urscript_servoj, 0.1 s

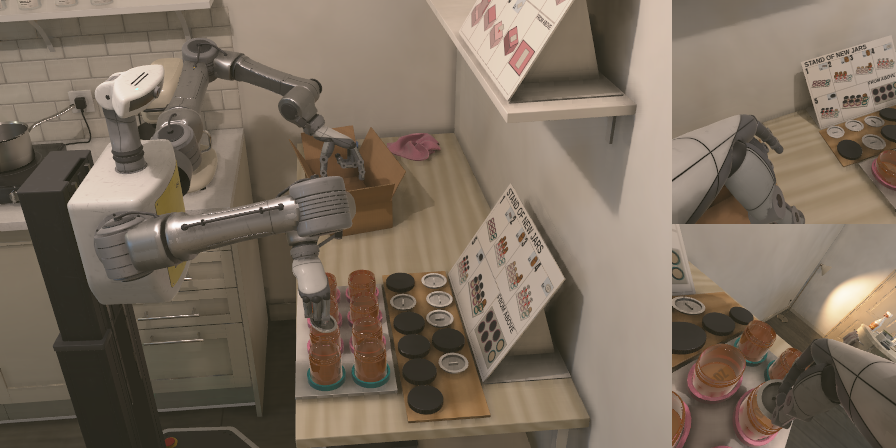R joints 103 29 -105 110 -88 96 -2, 445 -93 95, 3 -4 -100, 18 -98 4, 0, tips 19 44 123, 20 57 125, 7 49 68, -11 47 60. L joints 93 110 -100 121 -88 36 -134, 500 361 228, 4 -34 -94, -99 -13 0, 55, tips 11 -2 134, 16 -100 136, 7 -47 80, -11 -44 71. Torso joints 717. Base. Camera 539 -1391 1101, -3 86 -50, 100 1 -5
servoj([1.7915, 0.5007, -1.8384, 1.9192, -1.5333, 1.6798, -0.0413]) # right
rq_move(255) # right
set_thumb([0.019, 0.044, 0.123]) # right
set_index([0.020, 0.057, 0.125]) # right
set_middle([0.007, 0.049, 0.068]) # right
set_ring([-0.011, 0.047, 0.060]) # right
servoj([1.6283, 1.9191, -1.7389, 2.1150, -1.5370, 0.6256, -2.3379]) # left
rq_move(119) # left
set_thumb([0.011, -0.002, 0.134]) # left
set_index([0.016, -0.100, 0.136]) # left
set_middle([0.007, -0.047, 0.080]) # left
set_ring([-0.011, -0.044, 0.071]) # left
set_torso([0.717])
set_base([0.000, 0.000, 0.0000])

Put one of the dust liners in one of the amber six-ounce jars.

servoj([1.8080, 0.4345, -1.8694, 1.9704, -1.6114, 1.6965, 0.1481]) # right
set_thumb([0.022, 0.068, 0.110]) # right
set_index([0.025, 0.032, 0.106]) # right
rq_move(118) # left
set_thumb([0.011, -0.001, 0.134]) # left
set_index([0.016, -0.100, 0.135]) # left
set_base([0.000, 0.000, -0.0002])
